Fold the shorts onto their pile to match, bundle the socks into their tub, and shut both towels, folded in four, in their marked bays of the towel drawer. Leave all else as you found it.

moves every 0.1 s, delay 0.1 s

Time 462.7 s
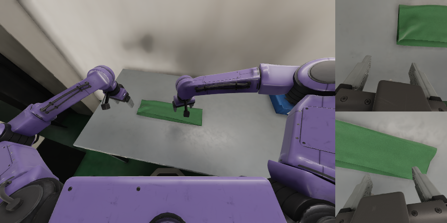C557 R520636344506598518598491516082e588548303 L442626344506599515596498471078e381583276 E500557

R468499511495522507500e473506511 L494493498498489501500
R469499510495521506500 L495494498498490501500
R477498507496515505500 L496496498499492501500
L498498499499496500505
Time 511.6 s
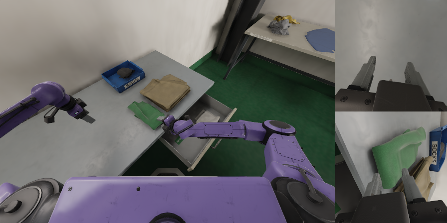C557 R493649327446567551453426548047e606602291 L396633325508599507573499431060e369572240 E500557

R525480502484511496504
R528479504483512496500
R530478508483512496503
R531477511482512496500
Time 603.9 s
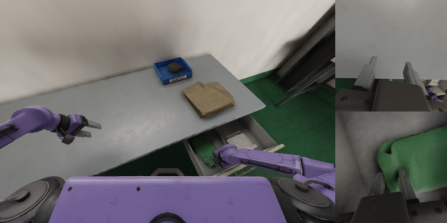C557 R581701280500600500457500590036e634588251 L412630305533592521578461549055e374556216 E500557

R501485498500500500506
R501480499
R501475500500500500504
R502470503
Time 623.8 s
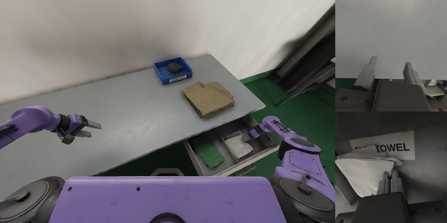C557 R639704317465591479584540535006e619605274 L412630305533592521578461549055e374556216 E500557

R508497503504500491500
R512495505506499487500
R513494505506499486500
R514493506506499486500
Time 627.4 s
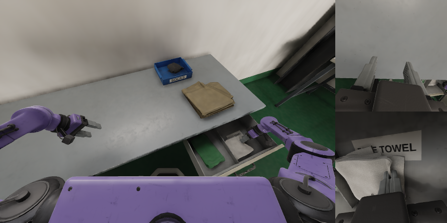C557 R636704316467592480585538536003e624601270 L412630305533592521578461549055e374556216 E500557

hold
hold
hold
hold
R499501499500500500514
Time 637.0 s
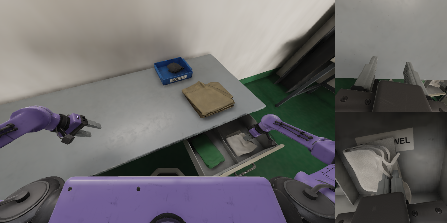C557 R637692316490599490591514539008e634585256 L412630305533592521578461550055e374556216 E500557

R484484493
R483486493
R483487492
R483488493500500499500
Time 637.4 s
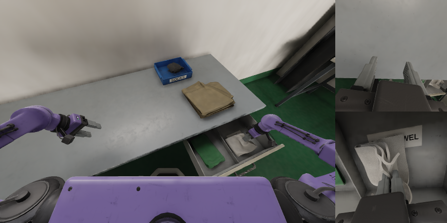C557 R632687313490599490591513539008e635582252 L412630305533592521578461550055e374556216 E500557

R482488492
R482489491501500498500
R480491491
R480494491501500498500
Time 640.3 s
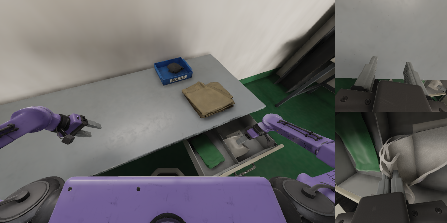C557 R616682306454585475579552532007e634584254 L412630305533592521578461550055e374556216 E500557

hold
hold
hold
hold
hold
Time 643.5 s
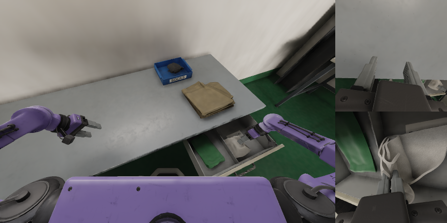C557 R620682308460589478582545534007e635583254 L412630305533592521578461549055e374556216 E500557

R520505508
R520507508500500499500
R520509507
R519511507
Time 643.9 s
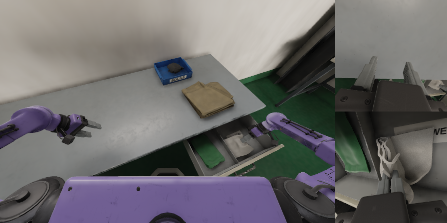C557 R626684310461589478582545534007e633586258 L412630305533592521578461549055e374556216 E500557

R518512507
R518513507501500498500
R517513508
R517513508501500497500
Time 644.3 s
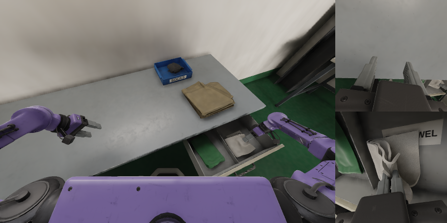C557 R632688313461589478583544534007e631590263 L412630305533592521578461550055e374556216 E500557

R517513508501500496500
R516513507
R511510505501500497500
hold
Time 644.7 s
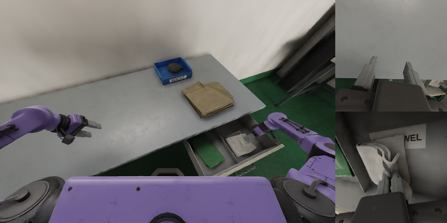C557 R638693315464591479584542535007e628594267 L412630305533592521578461550055e374556216 E500557

hold
R501500500
hold
hold
hold
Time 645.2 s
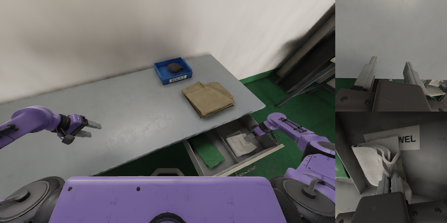C557 R639693316465591479585540535007e627594267 L412630305533592521578461550055e374556216 E500557

hold
R500500501
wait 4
R501500500500500500504
hold
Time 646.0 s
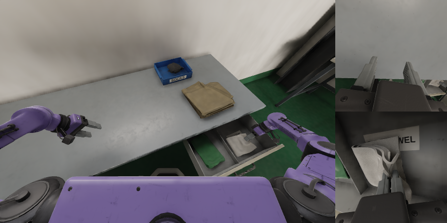C557 R639694316465591479585540535007e627595268 L412630305533592521578461550055e374556216 E500557

hold
hold
hold
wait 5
R500500500500500500504
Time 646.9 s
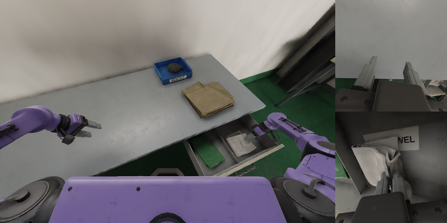C557 R639694316465591479585541535011e627595268 L412630305533592521578461550055e374556216 E500557

hold
hold
hold
hold
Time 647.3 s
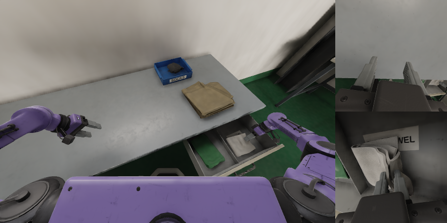C557 R639694316465591479585541535015e627595268 L412630305533592521578461550055e374556216 E500557

hold
hold
R499501500500500500492
R499502499500500500492
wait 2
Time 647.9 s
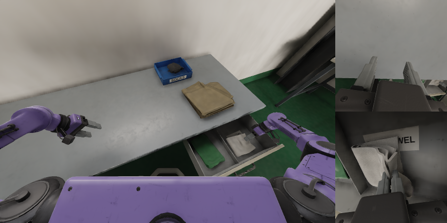C557 R639694316465591479585541535007e627595268 L412630305533592521578461550055e374556216 E500557

hold
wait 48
R496495498500500501500
R491489496
R487486494500500502500e511489485
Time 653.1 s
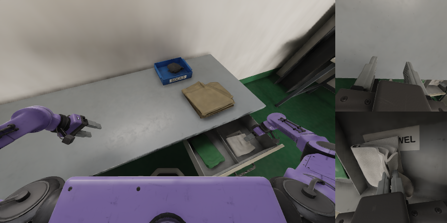C557 R638694315465591479584541535007e628594266 L412630305533592521578461550055e374556216 E500557

R484485494499500502500e510491485
R483487493499500503500e508491486
R483487493499500503500
R483489493499500503500
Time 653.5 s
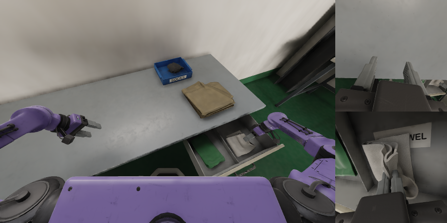C557 R633689313463590479584543535007e631590261 L412630305533592521578461550055e374556216 E500557

R482489493498500503500
R481490493498500504500
R481491493498500504500
R480492492498500504500
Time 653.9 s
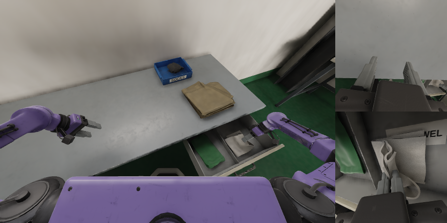C557 R627685311460589477582546534007e633587258 L412630305533592521578461550055e374556216 E500557

R481494492498500504500
R486496494
hold
hold
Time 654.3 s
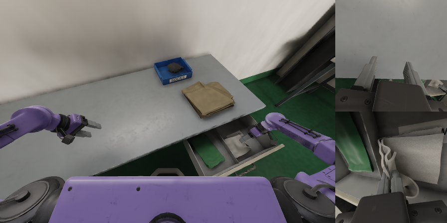C557 R622683309457587476580549533007e634585257 L412630305533592521578461549055e374556216 E500557

hold
hold
hold
hold
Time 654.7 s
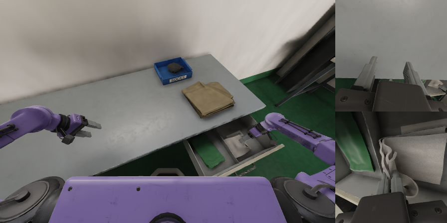C557 R622683309456587475580550533007e634585257 L412630305533592521578461549055e374556216 E500557

hold
R501504501500500501500
R503509502
R504513504500500502500
R505514505
R507514505499501501500
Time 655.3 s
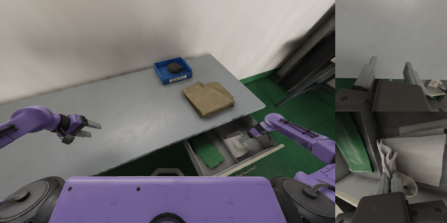C557 R622686310455586475579551533007e632588259 L412630305533592521578461549055e374556216 E500557

R508514505499501501500
R509513505
R510513505500500501500
R510512505
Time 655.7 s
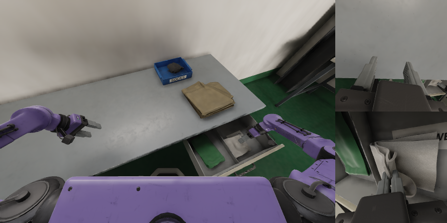C557 R625690311454585475579552532007e630592264 L412630305533592521578461549055e374556216 E500557

R510512505500500501500
R511512505
R511513505499500501500
R510514504
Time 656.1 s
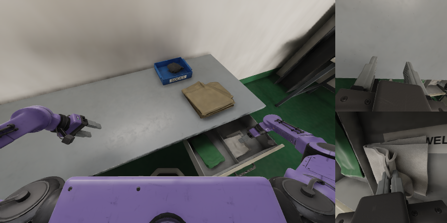C557 R629694313453584475578553532007e626597269 L412630305533592521578461549055e374556216 E500557

R509514504
R509514505
R507513504500500500500
R504510502
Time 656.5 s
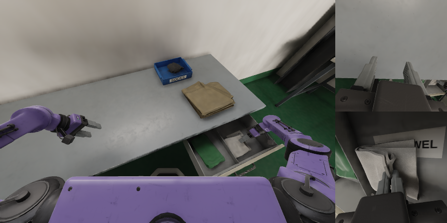C557 R632699315452584474578554531007e618605275 L412630305533592521578461549055e374556216 E500557

hold
hold
hold
hold
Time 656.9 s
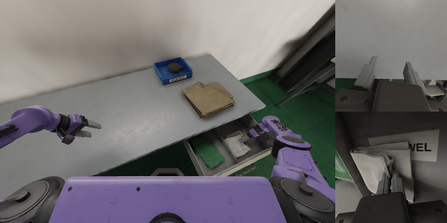C557 R632701315452584474578554531008e615607277 L412630305533592521578461549055e374556216 E500557

hold
R503499502501500498500
R505496503502500496500
R507494504503500494500
R508494503503499493507
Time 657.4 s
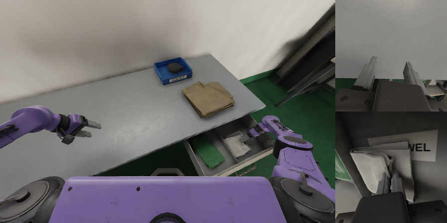C557 R633700315454585475579552532008e619604275 L412630305533592521578461550055e374556216 E500557

R508495503503499493500
R508497503503500493511
R507498503503500494500
R507498503503500494512
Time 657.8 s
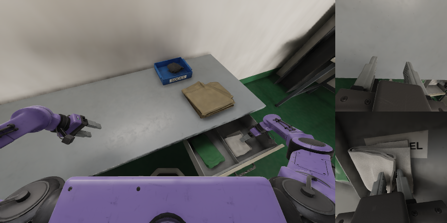C557 R636699316461589477583545534024e623599272 L412630305533592521578461550055e374556216 E500557

R507497503503500495500
R507496503502500495508
R507491502502500494500e510491489
R505486502502499494506
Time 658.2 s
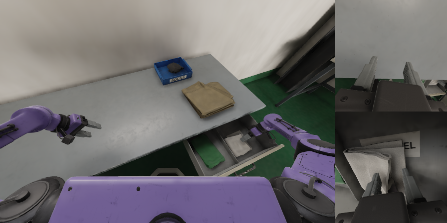C557 R638698317467592480585538535044e626596270 L412630305533592521578461549055e374556216 E500557

R502480501503499494500
R500474500503499495504
R496467498503500495500
R493460496502500495504
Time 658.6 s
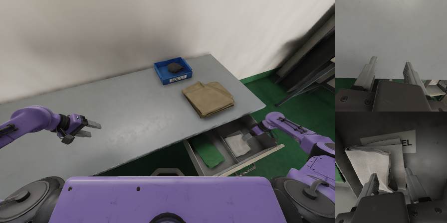C557 R639691318473595483587531537054e631589263 L412630305533592521578461550055e374556216 E500557

R489454493502500495500
R487452491502500495500
R490465492
R494480495
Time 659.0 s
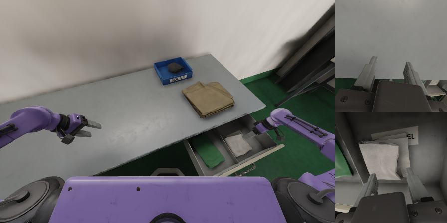C557 R636677315479597486589525538058e636579252 L412630305533592521578461550055e374556216 E500557

hold
hold
hold
hold
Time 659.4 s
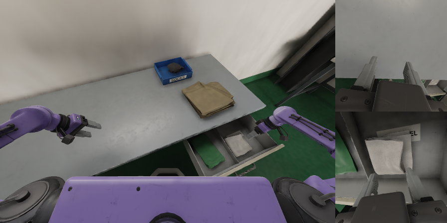C557 R635674315480597486589524538058e636579250 L412630305533592521578461550055e374556216 E500557

R498516506501500498503
R497532511502499495496
R496544514502499494500
R497544513503499493493
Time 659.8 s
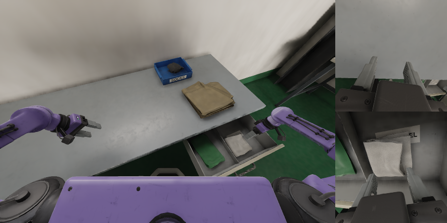C557 R634679317483598487590521539054e635582256 L412630305533592521578461549055e374556216 E500557

R498541509503500494500
R499537506503500494500
R500533504502500494500e493518512
R501530503502500495500e493516509
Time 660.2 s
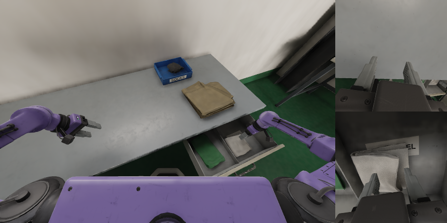C557 R634693320489599489591514539052e632587261 L412630305533592521578461549055e374556216 E500557

R500525502502500496500
R500520501502500497503
R500513500
R499506500501500499495
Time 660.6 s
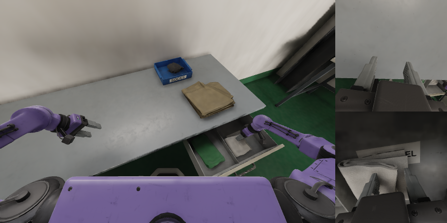C557 R634702321493599491591510540055e630591263 L412630305533592521578461550055e374556216 E500557

hold
hold
hold
hold
hold
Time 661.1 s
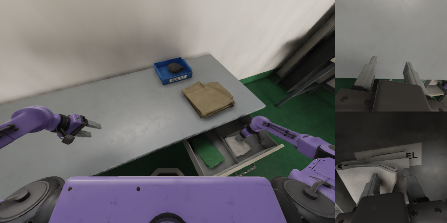C557 R633702321494599492591509540050e630591264 L412630305533592521578461550055e374556216 E500557

R499501499499500501492
R498501499499500503483
R496502498498500504500
R496501498499500504490
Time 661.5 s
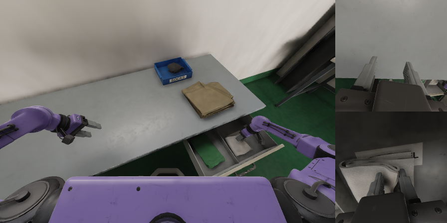C557 R633703320492599491591512539033e630592264 L412630305533592521578461549055e374556216 E500557

R496501498499500502500
R497501499499500501490
R497501499500500500490
R497501500
